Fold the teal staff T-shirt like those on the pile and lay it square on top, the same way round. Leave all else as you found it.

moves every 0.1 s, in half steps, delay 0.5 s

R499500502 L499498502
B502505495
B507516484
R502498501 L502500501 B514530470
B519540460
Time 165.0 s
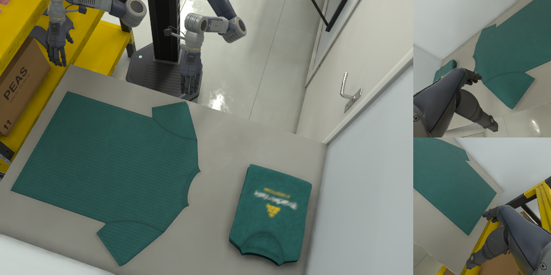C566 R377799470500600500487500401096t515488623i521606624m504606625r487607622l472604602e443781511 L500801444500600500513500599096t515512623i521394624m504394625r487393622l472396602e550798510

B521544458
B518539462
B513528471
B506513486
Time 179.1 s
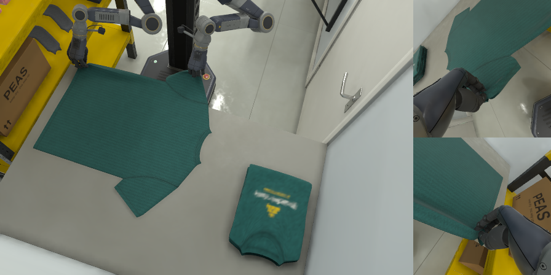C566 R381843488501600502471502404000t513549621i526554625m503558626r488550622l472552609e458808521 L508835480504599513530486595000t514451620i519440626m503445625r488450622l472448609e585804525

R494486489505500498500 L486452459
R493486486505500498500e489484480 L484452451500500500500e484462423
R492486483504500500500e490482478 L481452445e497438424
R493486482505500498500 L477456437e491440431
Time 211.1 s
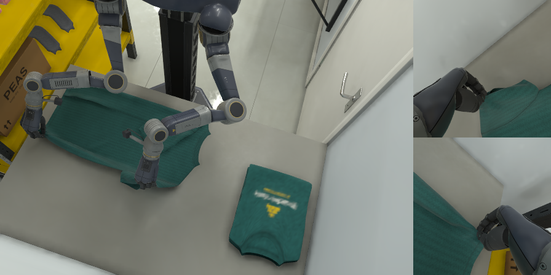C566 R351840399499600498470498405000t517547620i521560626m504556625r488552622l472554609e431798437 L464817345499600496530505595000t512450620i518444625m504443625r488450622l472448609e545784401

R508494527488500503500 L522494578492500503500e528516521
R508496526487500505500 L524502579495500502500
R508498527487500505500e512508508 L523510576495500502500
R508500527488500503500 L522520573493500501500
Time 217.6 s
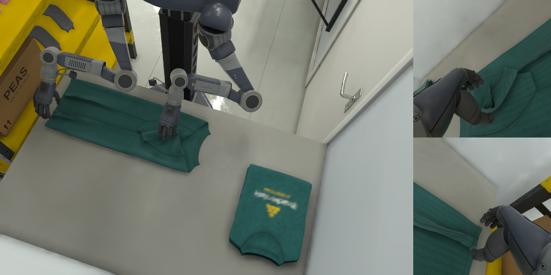C566 R359836423496599487470486406063t515508624i521586625m504586625r488586622l473589609e438808446 L480834405499600497530503595070t515496624i521411625m504411625r488410622l472410609e565805426

R504506502518500495500 L485504474513500495500
R502510501518500495500 L489504480513500495500
R502512501518500495500 L491506485512500497500
R500512500518500495500 L493512490512500497500e489492486
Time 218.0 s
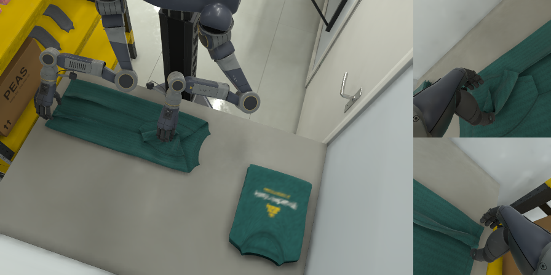C566 R360837423498600494470493405063t515508624i521586625m504586625r488586622l473589609e438808446 L478834401500600502530498595072t515497624i521410625m504410625r487409622l473411609e561806423

R500512500518500495500 L495518496512500497500
R502512501516500494500 L496524498512500497500
R502512501515498496500 L498528499511500496500
R500512500512500497500 L499526497508500497500
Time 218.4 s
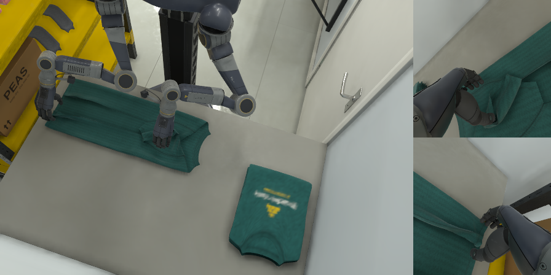C566 R361840423503600509470509405063t515508624i521586625m504586625r488586622l473589609e437808446 L475836395505599514530486594072t515497624i521410625m504410625r487409622l473411609e556805419

R500510500510500498500 L499522502507500499500
R500504504505500498500 L502512510
R502500510 L506504516
R505500513e505498498 L508500521
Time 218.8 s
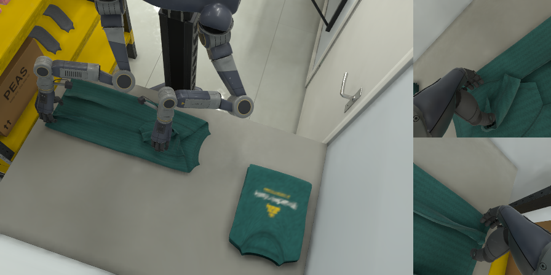C566 R361843423507597522471523407063t515508624i521586625m504586625r488586622l473589609e435807445 L474841395508597523529476593072t515497624i521410625m504410625r487409622l473411609e554805418

R506500516 L509498524
R506500516 L510500526
R505502518 L511500529e509502509
R505500518 L512500532e511500509
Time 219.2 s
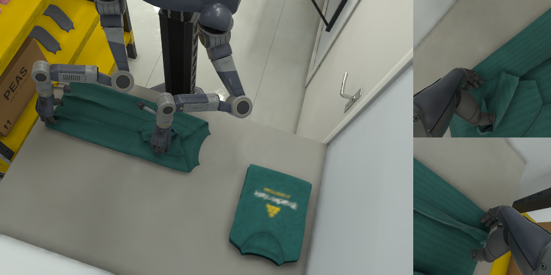C566 R361844424508596526471528408063t515508624i521586625m504586625r488586622l473589609e434807445 L474844396508596526529473592072t515497624i521410625m504410625r487409622l473411609e554806419

R505500518 L511500534
R506500520 L513498534
R507502523 L515498535
R507502523 L516498538
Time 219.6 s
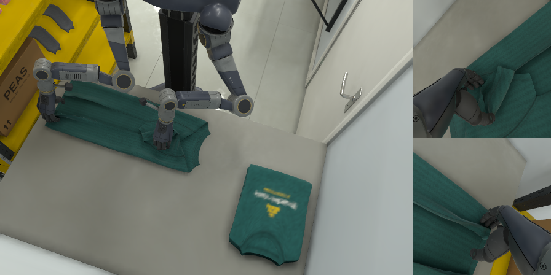C566 R362844427508596526471527408063t515508624i521586625m504586625r488586622l473589609e435808445 L476844401508596526529473592072t515497624i521410625m504410625r487409622l473411609e556807422

R505500522 L516498538
R506500520 L516498538
R507500523 L516498538
R507500523 L515498540e513498510
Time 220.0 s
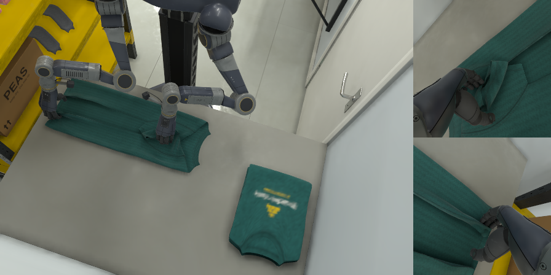C566 R364845431508596526471527408063t515508624i521586625m504586625r488586622l473589609e436809447 L479844409508596526529473592072t515497624i521410625m504410625r487409622l473411609e559809425

R507500523 L515498540e514496508
R507502523 L516500538
R505502522 L515500535
R506500520 L513500534
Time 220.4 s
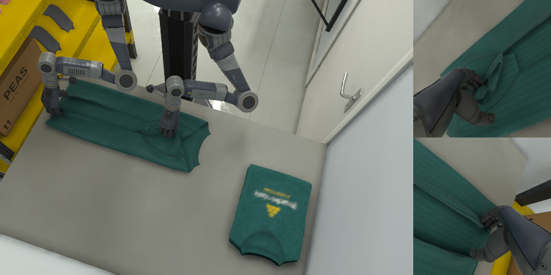C566 R365845435508596526471527408063t515508624i521586625m504586625r488587622l473589609e437811449 L483844416508596526529473592072t515497624i521410625m504410625r487409622l473411609e562810430

R507500518 L513500534
R505500518 L513500534
R505500518e503500499 L511500529
R503500517 L510500526
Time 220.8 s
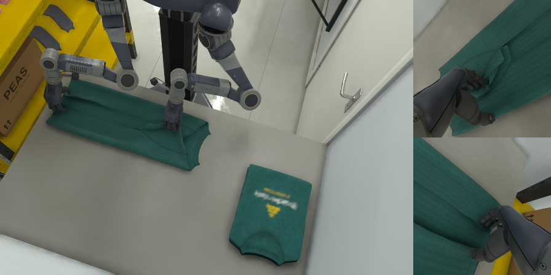C566 R367845440508596526471527408063t515508624i521586625m504586625r488586622l473589609e438813451 L486844425508596526529473592072t515497624i521410625m504410625r488409622l473411609e566809432

R504500515 L508500526
R503500512 L507500523
R504498511 L507498518
R503498508 L503498512
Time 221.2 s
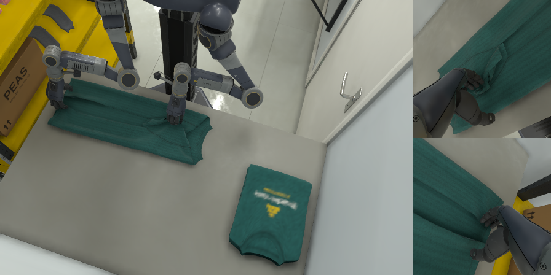C566 R368846444508596526471527408063t515508624i521586625m504586625r488586622l473589609e439813452 L489844432508596526529473592072t515497624i521410625m504410625r488409622l473411609e568808433

R500500504 L502500505
hold
hold
R499488502498502499500t500505500i500496500m500496500r500496500l500496500 L499486502500502500500t500494500i500505500m500504500r500504500l499502500
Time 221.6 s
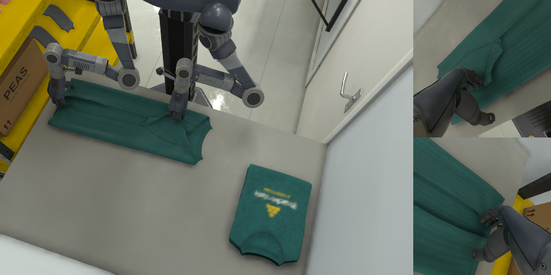C566 R369845447508596526471527408063t515508624i521586625m504586625r488586622l473589609e439814453 L491843436508596526529473592072t515497624i521410625m504410625r488409622l473411609e569808434

R501474503497504501500t501506500i500497500m500499500r500494500l500494500 L499474502498504499500i500506500m500505500l499503500
R501464503497506501500t501517499i500491500m500496500r500494500l500495500 L499464502497506501500t500494500i500506500m500505500r500504500l499502500
R501460503497508501500t500504500i500497500m500498500r500495500l500496500 L499460497497508503500t500499500i500501500m500501500r500505500l499499499
R503458499495510502500t500497500i500499500r500501500l500501500 L496458494495510502500t500492500i500504500m500502500r500507500l499501498
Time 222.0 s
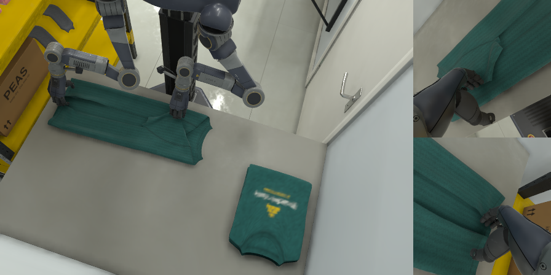C566 R369846447508596526471527408063t515508624i521586625m504586625r488587622l473589609e439814453 L491844437508596526529473592072t515497624i521410625m504410625r488409622l473411609e569808434

R507458494495510502500i500502500m500499500 L492458488496510500500t500498500i500502500m500503500r500503500l499495498e473504482
R511460490497508501500 L490460483497508501500t500494500i500504500l500497498e475494467
R515464487497508501500i500501500 L488464477497508503500t500502500i499500500l500498499e479478458
R517470486497506501500 L486472476496506500500i500499500e489472451
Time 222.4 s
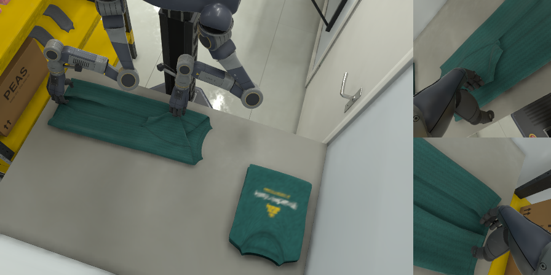C566 R369839447509597524467525409046t515520624i521579625m504582625r488580622l473582609e438812450 L491836436508597524533475591060t515491624i521416625m504415625r488414622l473418611e567809433

R515476487497504501500 L489478480497506501500e492466459
R507486494497504501500 L494488489e499476478
Le502492496
R501500503 L499498502
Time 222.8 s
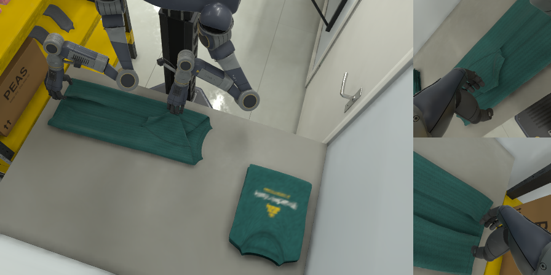C566 R371830444509598520460522411053t515513624i521581625m504582625r488582622l473584609e439809447 L489828432509597521540478589053t515486624i521419625m504417625r488418622l473415609e562808426

hold
R502500501t500503500i500497500m500496500r500496500l500497500 L498500499t500496500i500504500m500504500r500504500l500504500
R511500494498504499500t500507500m500498500 L494498484499506502500t500495500i500503500m500501500e513476490
R523500488498510499500t500503500m500497500r500497500 L489496466499512502500t501483498i500508499m500504499e525458483
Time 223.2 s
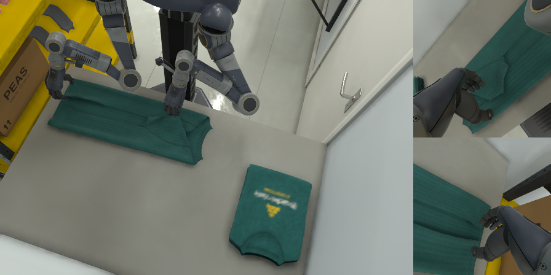C566 R373827442509598518457520412054t515513624i521581625m504582625r488582622l473584609e441808447 L487825429509598519542479588056t515488624i521418625m504418625r488418622l472416609e561803420

R531500483496514498500t500508500i500496500m500498500 L485494456501516503500t500496500i500502500m500502500e523464488
R537500481496516500500t500499500i500499500m500499500 L481494450502518505500t500488498i500507499m500506499e517478497
R539500480496518500500e562492523 L474496445502520505500t499507501i500498501m500501501e511486496
R543500477496520498500e565488527 L470496440500522504500e501486492
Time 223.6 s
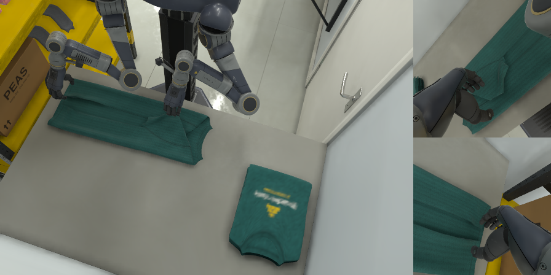C566 R374827442509598518457520412049t515515624i521579625m504579625r488579622l473581609e443808447 L486825427509598519544479587051t515486624i521420625m504420625r488420622l472419609e562801419

R546502475495520498500t500498500i500501500e567488536 L465496436500524504500e493498490
R550502472494522499500e570488544 L462496433501526507500m500499500e485502489
R552502471494522499500e569486551 L460498432501528507500
R554502472494524499500 L458498433501528507500
